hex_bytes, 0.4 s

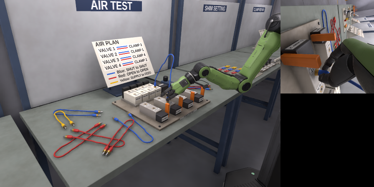R 154 425 941, -55 72 42, -61 1 -80, 0, tips 20 35 125, 20 59 126, 6 33 91, -12 81 122. Base. Camera 1361, 0 39 92, 100 0 0

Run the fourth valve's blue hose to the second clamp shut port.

7E58027DA800800800FFF800800800800800800800800800800800800800800800
